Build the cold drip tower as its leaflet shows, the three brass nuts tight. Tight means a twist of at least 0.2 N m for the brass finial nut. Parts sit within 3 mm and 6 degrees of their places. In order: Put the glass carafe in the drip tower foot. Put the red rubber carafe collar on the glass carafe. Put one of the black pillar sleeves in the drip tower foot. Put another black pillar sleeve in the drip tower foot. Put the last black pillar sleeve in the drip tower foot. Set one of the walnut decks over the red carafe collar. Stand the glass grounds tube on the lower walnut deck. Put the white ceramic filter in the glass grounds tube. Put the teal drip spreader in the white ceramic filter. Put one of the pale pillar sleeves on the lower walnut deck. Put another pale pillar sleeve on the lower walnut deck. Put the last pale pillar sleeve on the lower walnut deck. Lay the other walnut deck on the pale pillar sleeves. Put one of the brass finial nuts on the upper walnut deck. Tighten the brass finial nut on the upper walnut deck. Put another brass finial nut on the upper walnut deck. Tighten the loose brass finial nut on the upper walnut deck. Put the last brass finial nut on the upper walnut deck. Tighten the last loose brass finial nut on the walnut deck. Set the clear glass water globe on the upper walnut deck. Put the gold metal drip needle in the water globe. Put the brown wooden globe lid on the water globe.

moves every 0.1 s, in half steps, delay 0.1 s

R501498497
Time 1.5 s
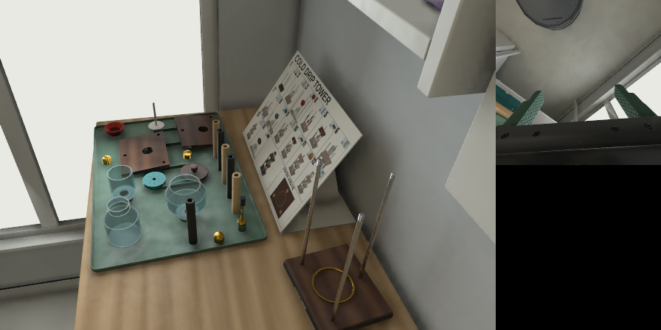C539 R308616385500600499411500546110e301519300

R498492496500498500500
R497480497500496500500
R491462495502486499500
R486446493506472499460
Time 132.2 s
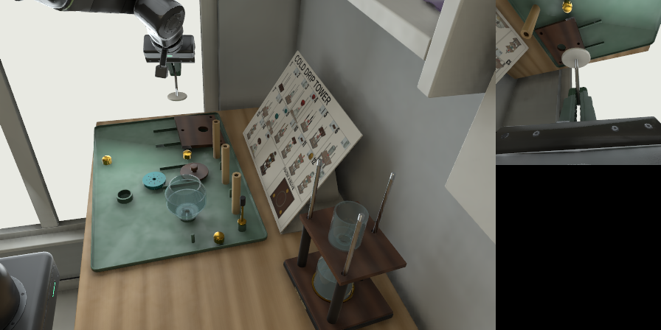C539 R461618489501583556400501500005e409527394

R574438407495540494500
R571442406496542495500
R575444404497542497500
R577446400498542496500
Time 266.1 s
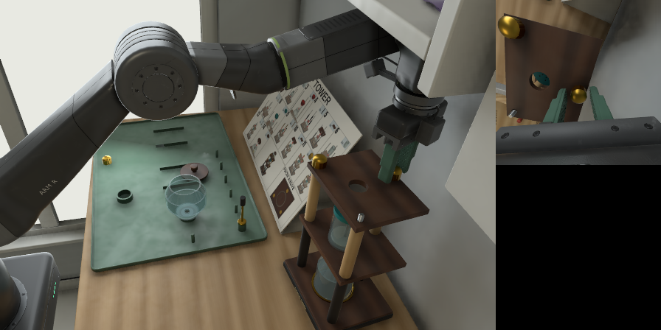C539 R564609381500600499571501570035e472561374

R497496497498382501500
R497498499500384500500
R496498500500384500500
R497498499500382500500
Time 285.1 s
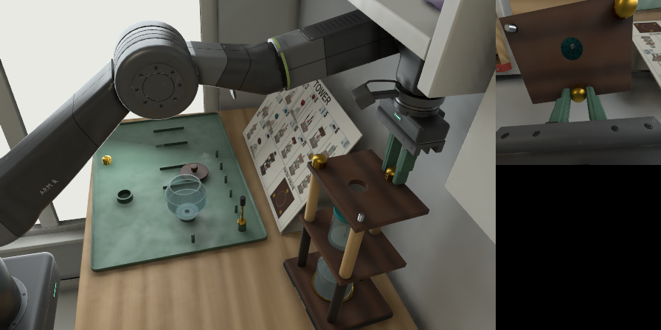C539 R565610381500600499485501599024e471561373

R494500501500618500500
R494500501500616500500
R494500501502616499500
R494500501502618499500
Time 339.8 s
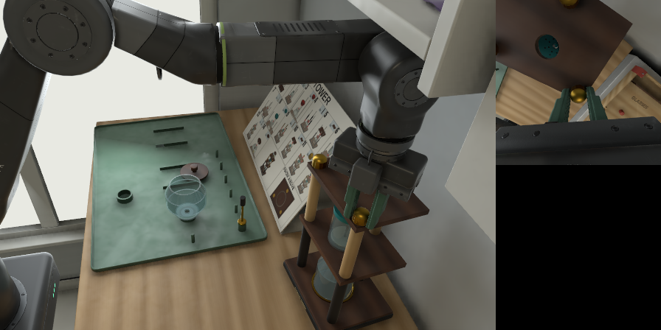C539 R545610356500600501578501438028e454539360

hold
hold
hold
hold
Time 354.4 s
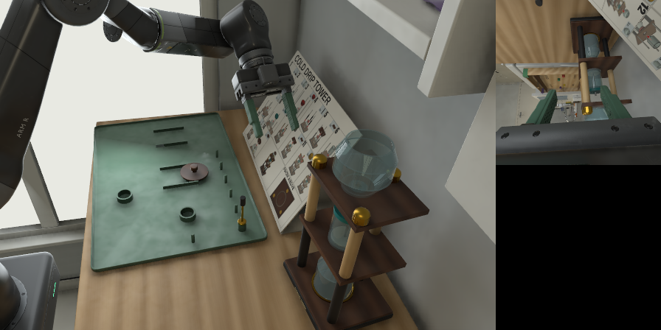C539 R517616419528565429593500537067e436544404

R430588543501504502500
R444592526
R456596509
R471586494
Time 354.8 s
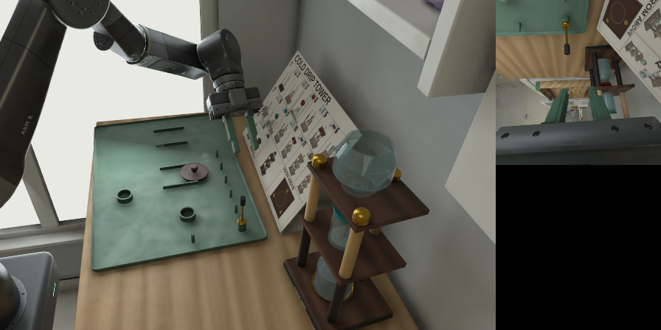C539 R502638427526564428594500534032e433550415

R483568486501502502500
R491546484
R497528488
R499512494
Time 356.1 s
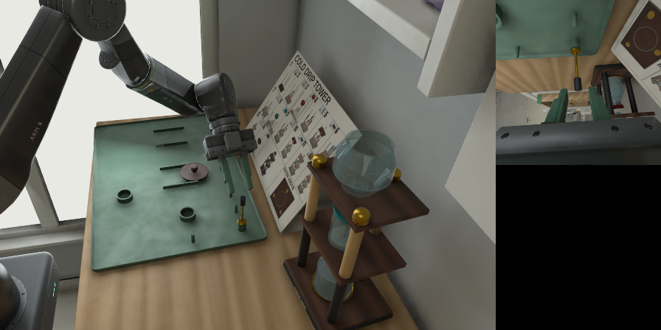C539 R502657417525565428594500533032e439555417

R502510486
hold
hold
R499498498500500500469
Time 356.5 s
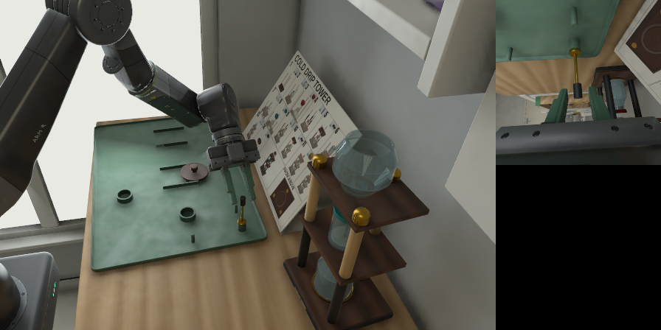C539 R503659415526565428594500534032e439556416

hold
hold
hold
hold
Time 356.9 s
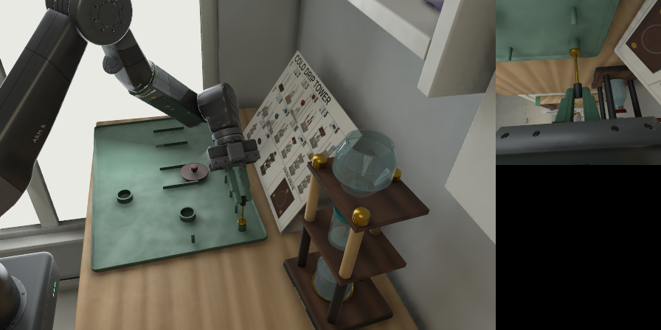C539 R503659415526565428594500534012e439556416

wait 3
R497486499
R497470499
R498450496
R499430494500498500500
R503410492502492499500
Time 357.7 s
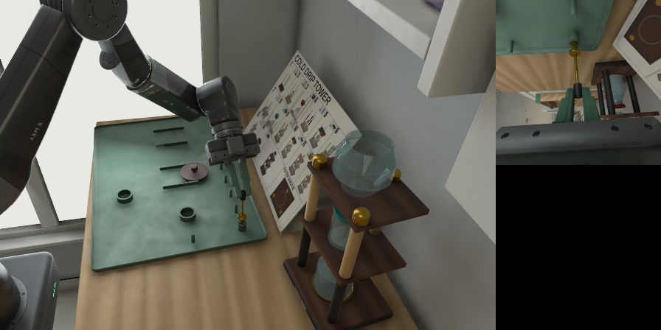C539 R503653415526565428594500534012e438552414

R509394487506486499500
R515386475508478498500
R522384468508470498500
R525386464507464497500
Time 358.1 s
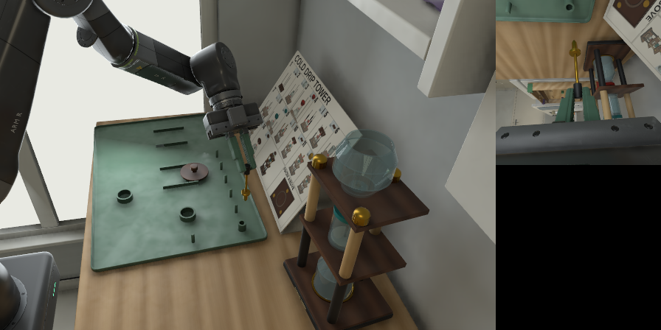C539 R505632412533567434590498543012e430539403

R525386464506460495500
R524388467503458492500
R525390464500456491500
R529388462498456490500
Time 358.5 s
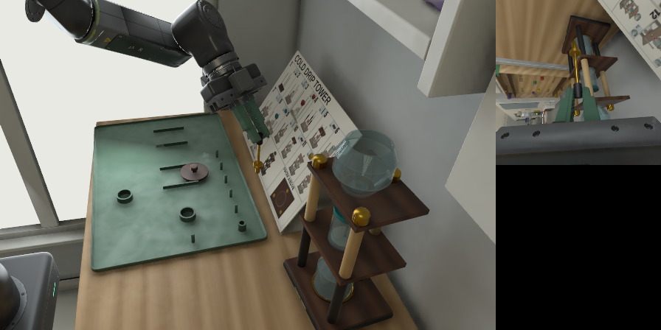C539 R511608405553569450574493567012e418525384

R532386459494458487500
R535390455491460486500
R540394453489462485500
R551402448486464484500
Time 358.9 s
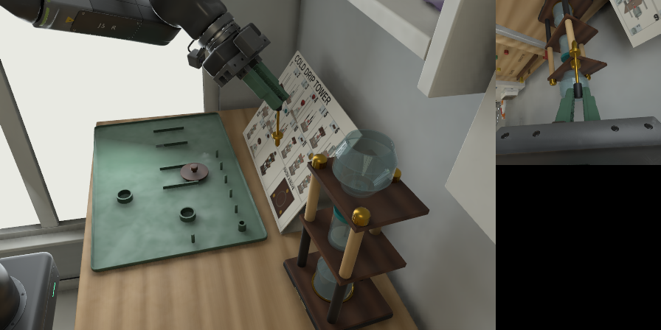C539 R518584397571562467548491587012e406518367

R562416443484468485500
R572434440485474487500
R576452445489482490500
R572474456494488492500
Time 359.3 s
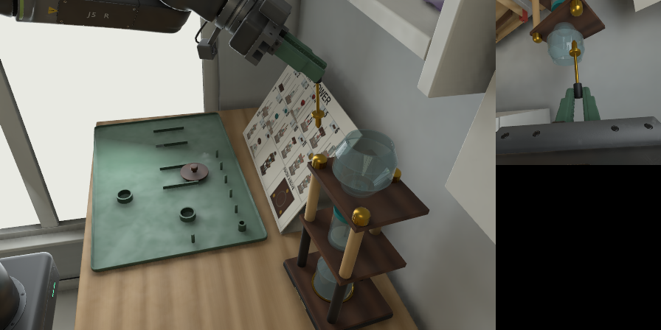C539 R534564383584550481523498597012e403517360

R561490465496494495500
R542500476
R525502486
R509500496
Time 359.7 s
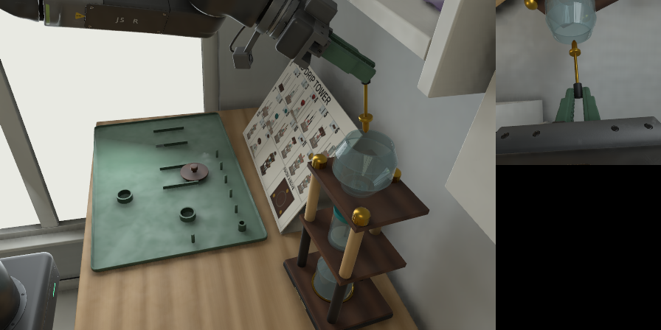C539 R546562377586548483519501598012e410518360

hold
R497500499
hold
hold
hold
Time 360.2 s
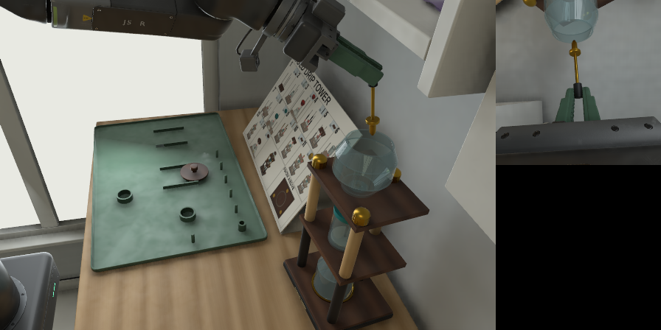C539 R546562376586548483519500598012e410518361

hold
hold
R496498500
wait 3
R499506498
R501514497501500502500
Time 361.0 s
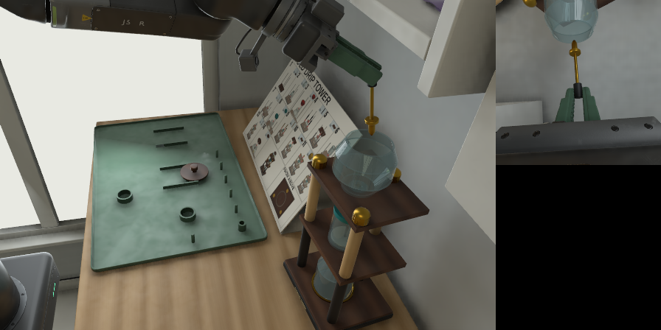C539 R546563376586548483519500598012e410518361

R503522497503500505500
R503526497503498507500
R505530496502500508500
R505534496502500508500
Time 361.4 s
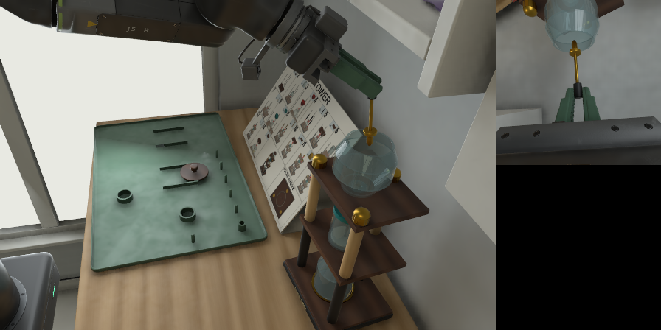C539 R547568376584551484519500598012e412518361

R507536497502500510500
R507536497502500510500
R506534499502500510500
R504532498502500510500
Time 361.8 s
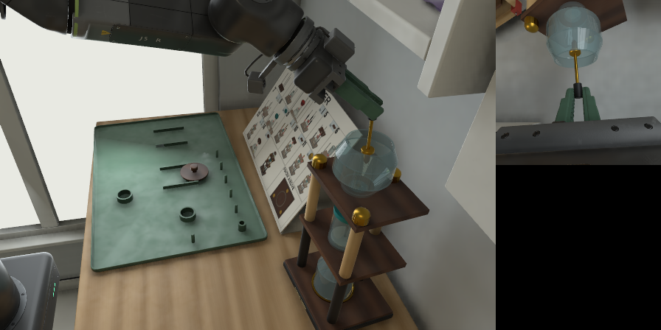C539 R549576375580558485519500598012e416520362

R504530498502500508500
R504528498501500506500
R502524499503500505500
R501518497503500505500
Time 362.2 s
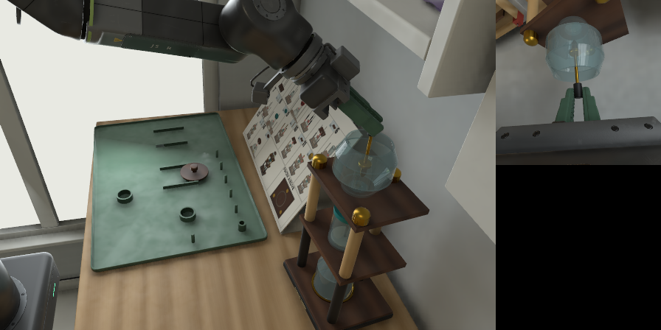C539 R551583375577563486519500598012e420521364

R499508498
hold
hold
hold
hold
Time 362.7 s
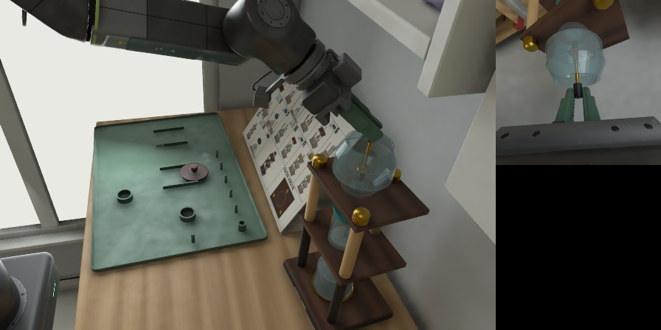C539 R551585375575564486519499598012e421522364

hold
R497502497498500501500
R496506495
R497508497
R496508500
R496508500
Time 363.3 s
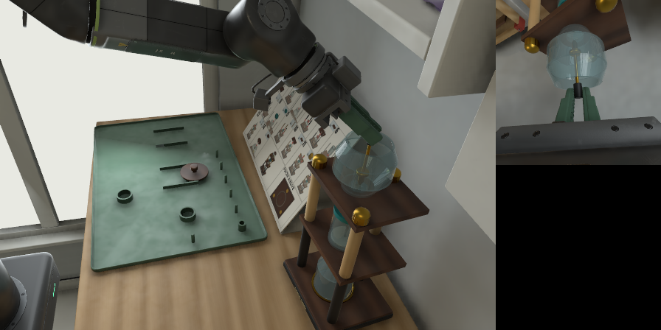C539 R551586375575564486519500598012e421522364

R497508499
R499508498
R497508499
R497508499
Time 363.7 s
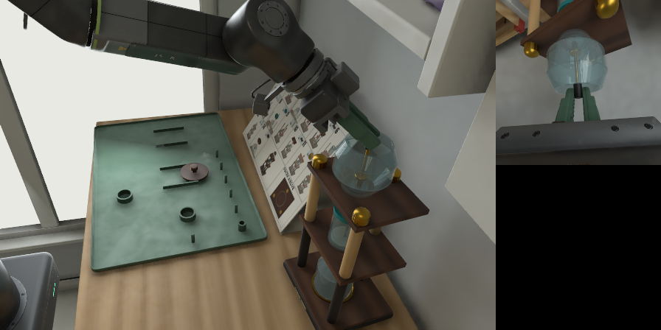C539 R551588375575564486519500598012e422522364

R497508499
R497510497
R495510498
R496508500
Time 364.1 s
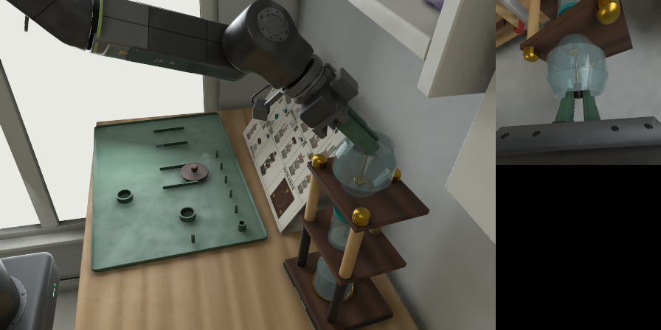C539 R551591375575564486519500598012e423522364

R497506499
R497504499
hold
hold
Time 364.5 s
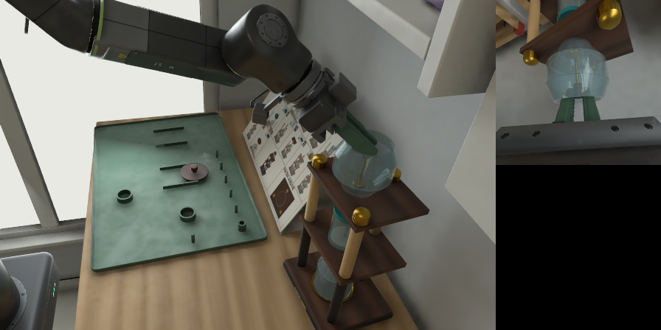C539 R551592375575564486519500598012e423522364

R497498499
hold
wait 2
R497498499500500500514
R497498499500500500512
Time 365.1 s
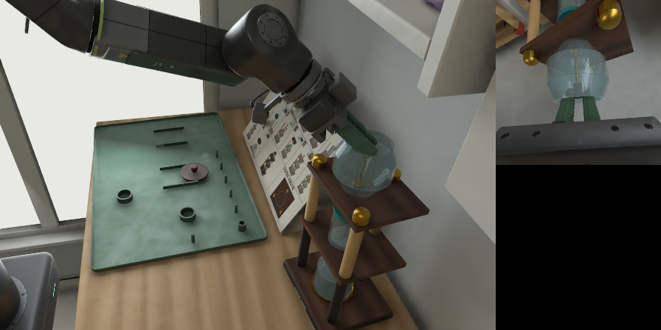C539 R551592375575564486519500598012e423522364

hold
hold
hold
hold
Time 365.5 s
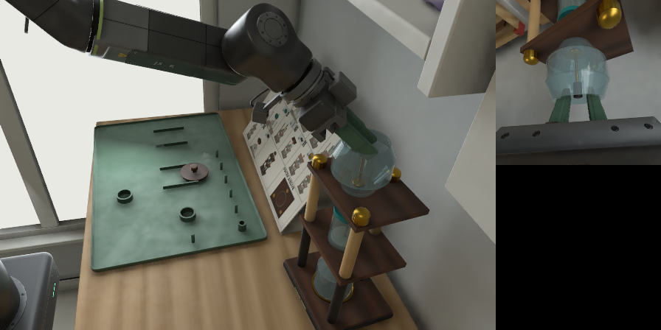C539 R551592375575564486519500598024e423522364

hold
hold
hold
R491490500
R483478501
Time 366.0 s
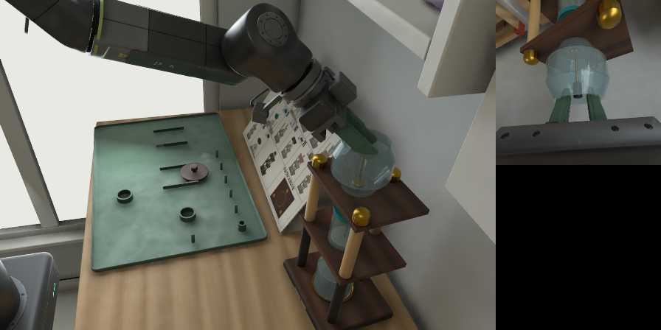C539 R550592375575565486519500598024e423522364

R472460506
R462450513
R446452527
R432462543
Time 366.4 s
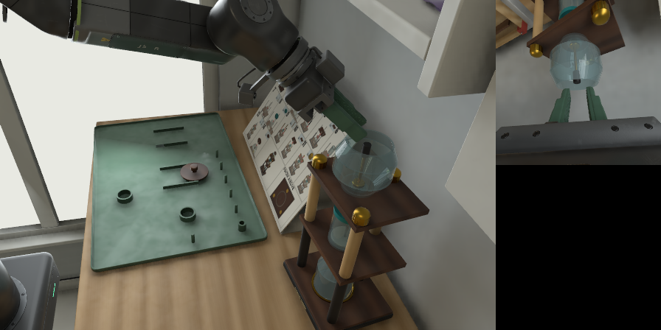C539 R542582378575564486519500598024e414519363

R416478556
R406494568
R407512576500502500500
R412530580501504502500
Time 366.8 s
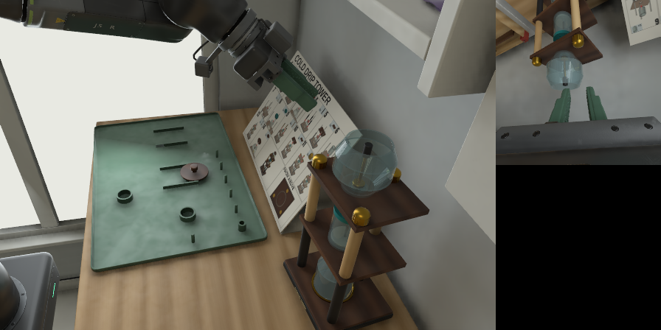C539 R523580392575564485519500598024e402517361

R414544581499506503500
R415548579498508501500
R419556577498510501500
R425564576498510501500
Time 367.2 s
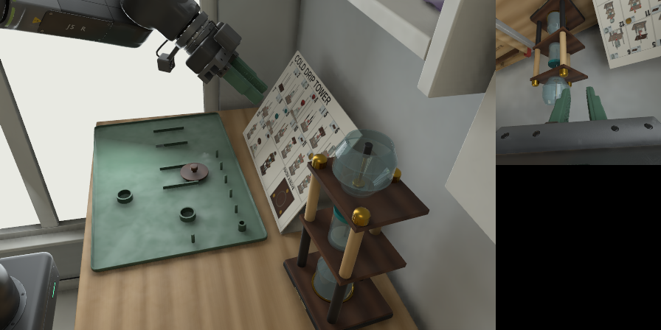C539 R507589408574564481524501597024e400517364

R429570575500510500500
R432570571500510500512
R433570570500510500500
R434570572501510502500
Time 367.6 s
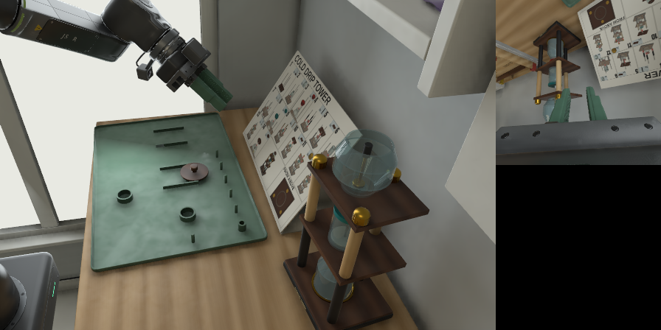C539 R492603424573563474532502595024e402519375

R439572572501510502500
R442576571501508502500
R442580571501506502500
R443582568503506501500
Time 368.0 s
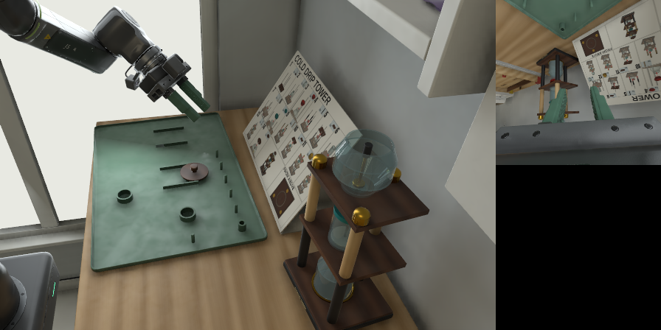C539 R477622442571564469539502592036e403527397

R448584568503506501500
R451588566503506501500
R455594565
R459598559
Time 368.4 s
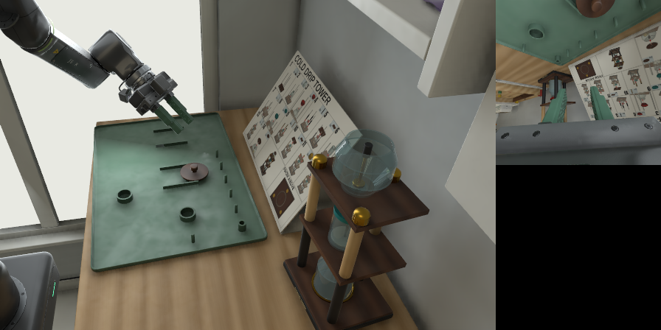C539 R468639455569564467542501591036e402536412

R465598553501500502500
R473594546
R483580534
R490562522
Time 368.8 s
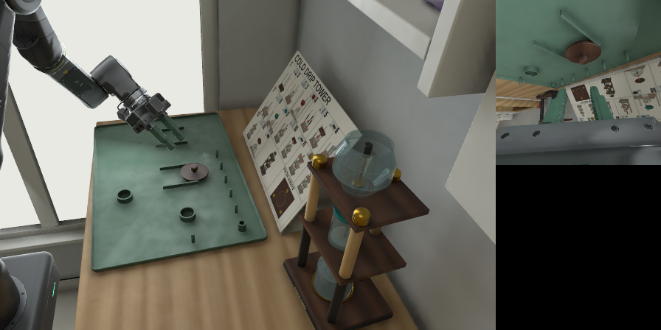C539 R460662467569564467543501590036e400553432

R499540512
R504524505
R504510500
hold
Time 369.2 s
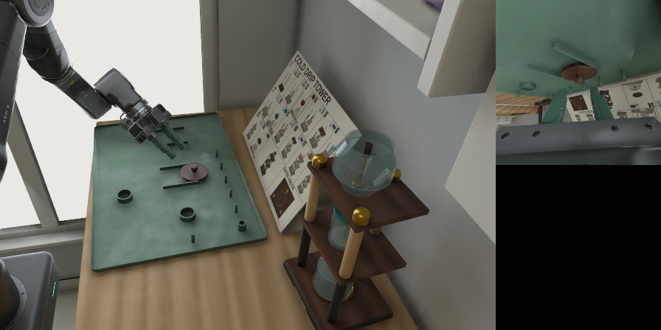C539 R461668469569565467543501590036e401558436

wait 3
R501498497
R503498497
hold
hold
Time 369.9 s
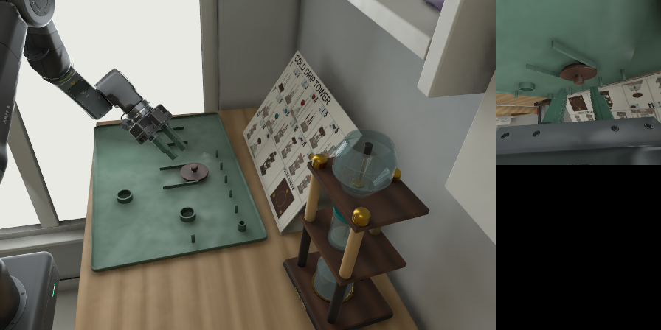C539 R461668469569565467542501591036e401558436

hold
R510506493
R521516488
R537528481
R545534479502500499500
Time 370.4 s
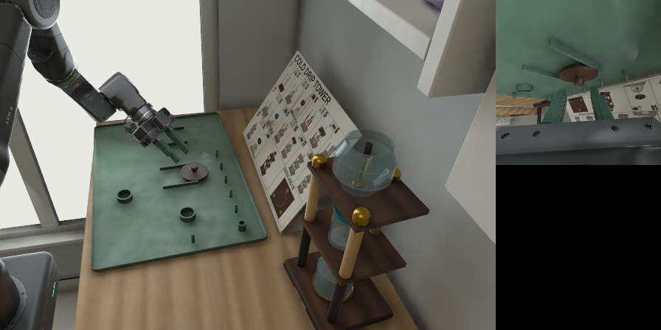C539 R464670467569565467542501591036e403559436

R540532482
R525524488
R512512492
R503502497
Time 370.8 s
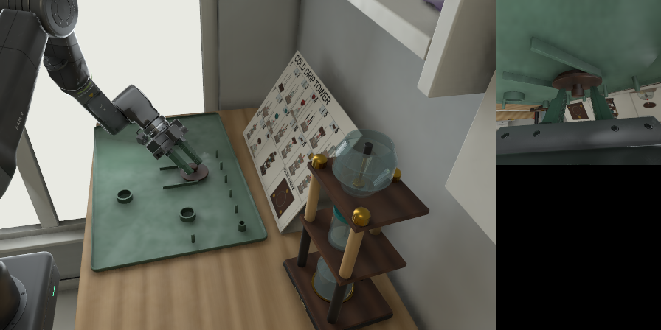C539 R472677464569565467543500590036e410563438

hold
R499498498500500500464
R499498498
hold
hold
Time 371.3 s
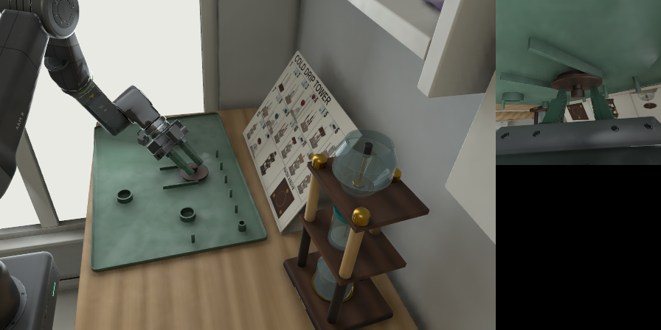C539 R472677464569565467542500591028e410564438

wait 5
R499494498
hold
R498490496
R498488496
R499500498
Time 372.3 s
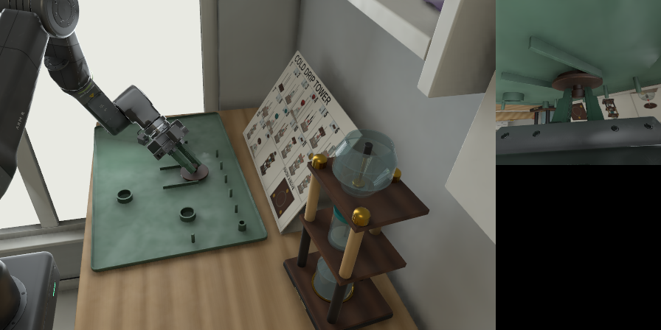C539 R472676464569565468543500590019e410563437

hold
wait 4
R499494498
R499492498
hold
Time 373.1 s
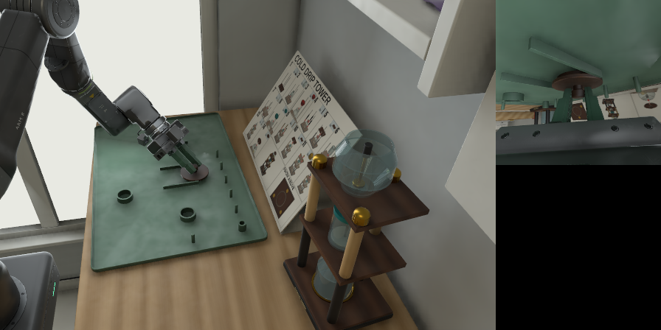C539 R472677464569565467543500590019e410563438

hold
hold
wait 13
R497492497
hold
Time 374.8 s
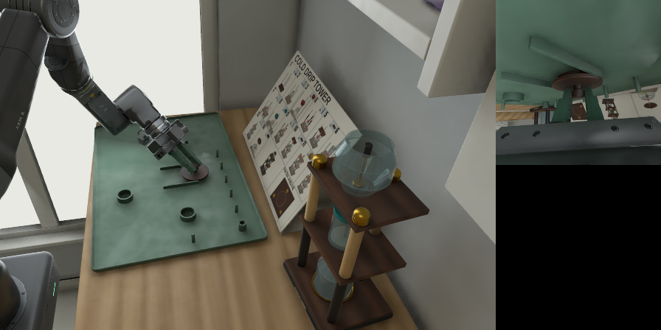C539 R472677464569565468543500590019e410563437

hold
hold
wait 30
R499492498
hold
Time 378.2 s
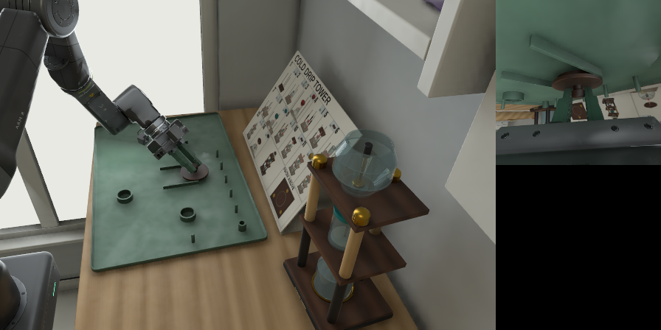C539 R472676464569565468543500591019e410563437

hold
hold
hold
hold
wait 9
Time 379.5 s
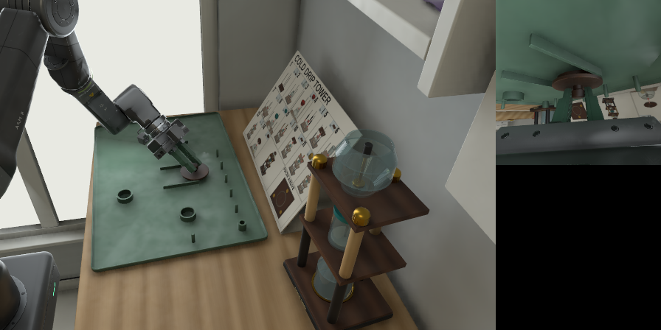C539 R472676464569565468543500590019e410563437

R497496497
hold
hold
hold
